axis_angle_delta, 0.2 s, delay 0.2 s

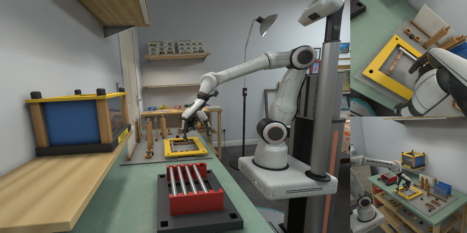R 428 -61 72, -20 0 -98, 98 -1 -20, 66, tips 22 7 177, 22 127 179, 9 61 105, -14 57 94, -30 55 84. Base. Camera 599 813 342, -7 -98 -18, -100 8 -5

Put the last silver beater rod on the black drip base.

position: -0.4 0.0 -1.1; gripper: 4.4; thumb: 0.0 1.5 0.0; index: 0.0 -1.7 0.0; middle: 0.0 0.0 0.0; ring: 0.0 0.0 0.0; little: 0.0 0.0 0.0
